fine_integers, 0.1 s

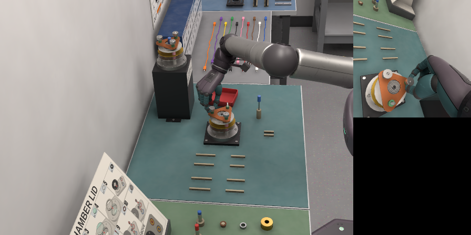R 608 -52 124, 0 0 -100, 62 79 0, 7, tips 15 31 125, 16 62 126, 7 44 70, -10 42 62, -21 40 56. Base. Camera 308 1378 1180, 23 -77 -60, -97 -23 -8
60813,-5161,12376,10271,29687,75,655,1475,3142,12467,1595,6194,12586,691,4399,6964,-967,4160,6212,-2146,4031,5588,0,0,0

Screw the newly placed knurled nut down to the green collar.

60765,-5171,12403,10284,29685,67,709,1723,2894,12470,1558,6443,12586,689,4393,6967,-968,4159,6180,-2122,4031,5545,-16,-1,0
